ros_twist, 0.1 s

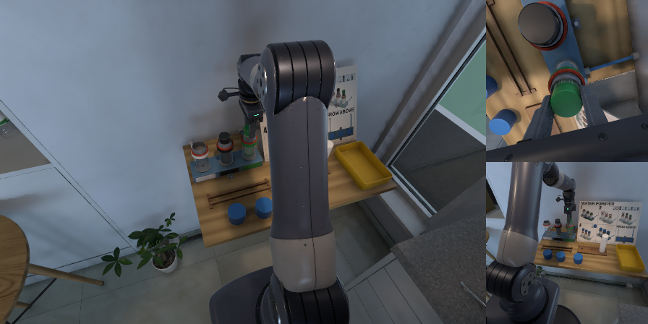R 591 -74 169, 0 0 -100, 100 -1 0, 37. Base. Head -17 50. Camera 15 130 719, 62 -19 -76, -30 -95 0

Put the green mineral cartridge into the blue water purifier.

twist: {linear: {x: -0.007, y: 0.002, z: -0.030}, angular: {x: 0.00, y: 0.00, z: 0.00}}
gripper: {position: 0.031}
cmd_vel: {linear: {x: 0.000, y: 0.000}, angular: {z: 0.00}}
head: {pan: 0.00, tilt: 0.00}
